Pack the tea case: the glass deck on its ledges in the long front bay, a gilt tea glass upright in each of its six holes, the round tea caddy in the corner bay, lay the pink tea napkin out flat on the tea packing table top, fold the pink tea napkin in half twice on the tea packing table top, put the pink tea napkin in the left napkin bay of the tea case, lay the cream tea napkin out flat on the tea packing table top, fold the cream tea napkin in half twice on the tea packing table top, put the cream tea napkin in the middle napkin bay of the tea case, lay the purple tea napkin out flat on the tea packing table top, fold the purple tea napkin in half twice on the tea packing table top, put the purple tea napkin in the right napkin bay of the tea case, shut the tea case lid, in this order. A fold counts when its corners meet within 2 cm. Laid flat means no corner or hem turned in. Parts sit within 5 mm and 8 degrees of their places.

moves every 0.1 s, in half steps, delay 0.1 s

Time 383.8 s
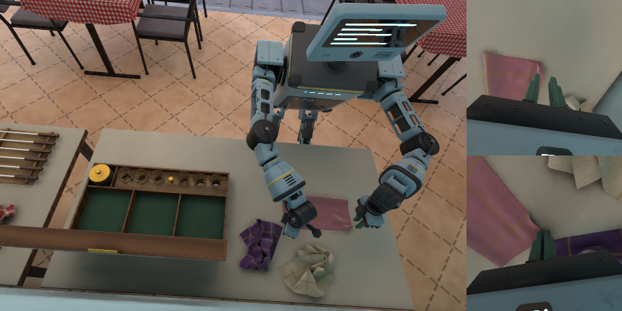C560 R573757313500600499461499408004e539688380 L641741313499599483495483402019e696695376

R499466516490492503500
R502462520488488503506
R502462522488486501500
R502464522486488501504
R500468522488488501500
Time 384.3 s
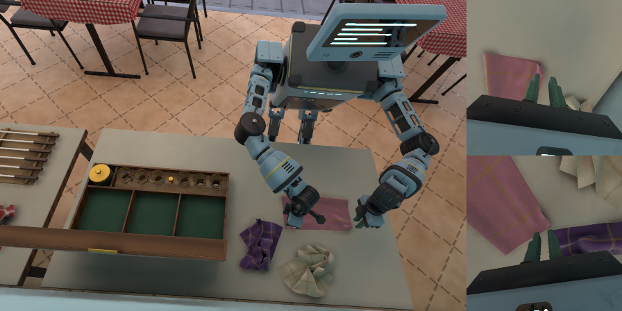C560 R573747318498599487471487405019e526680382 L641741313499599483495483402019e696695376

R498472520490490503500e471472511
R499480512494494501500e483476508
R501488508496496500500e488490505
Re494498503
R500498502500500500504
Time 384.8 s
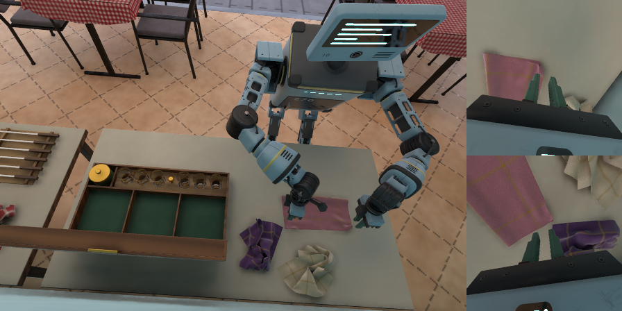C560 R573742321498598481477481405019e520676384 L641741313499599483495483402019e696695376

R502500500
R502500500500500500497
hold
hold
hold
R498500502 L500500504 B501501500
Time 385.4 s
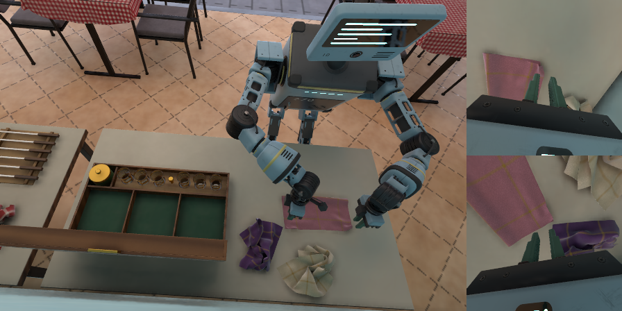C560 R573742321498598481477481405020e520676384 L641741313499599483495483402019e696695376

R499500506 L499500508 B503501500
R499502510 L499500510 B506502500
R497502514 L497500514 B508502500
R496502518 L498502518 B509503499
R494500523 L496502522 B511503499
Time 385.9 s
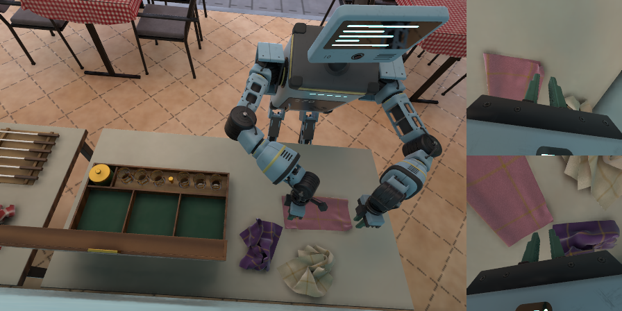C560 R573742321498598481476481405020e518675382 L641741314499598483495483402019e699696373

R494498525 L494500525 B512504500
R494500525502498500500 L494500527e512496503 B513504500
R496500528 L494500529 B514505499
R494500529 L494500529 B515505499
R494500529 L494502529 B515505500
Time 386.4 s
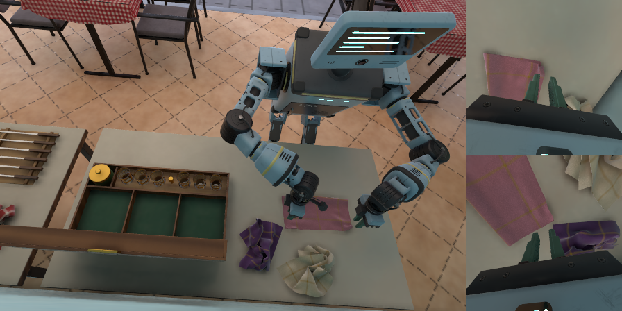C560 R573742321498598482477482404020e515675378 L641741314499598483495483402019e703696368

R494500529e485488509 L494500529 B514504500
R494500527 L494500529 B513504499
R494500527 L496500526 B512504499
R496500522 L496500522 B511504500
R498500518 L496500520 B510503500
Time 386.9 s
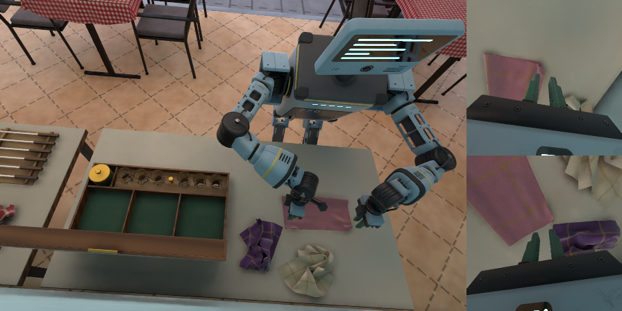C560 R574742321498598482477482404020e512673373 L642741314499598483494483402019e708697361

R497500516 L497500516 B508502500
R495500512 L497500512 B506502500
L497498508 B504501500
R500500504
hold
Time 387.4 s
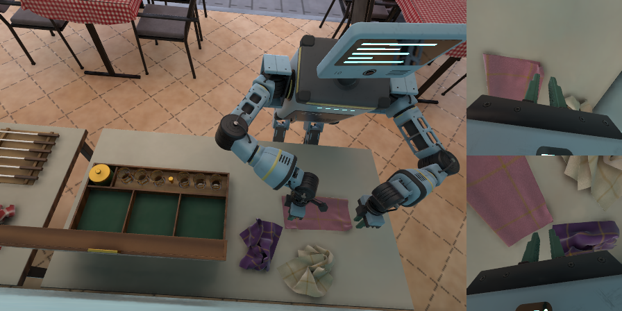C560 R574742321498598482477482404020e511673371 L642741313499599483494483402019e710697358

hold
hold
hold
R504500500500496500500 L500500502500502500500
R510500497502492500500 L503500506498506498500
R520498494504486502500 L505500510498514496500
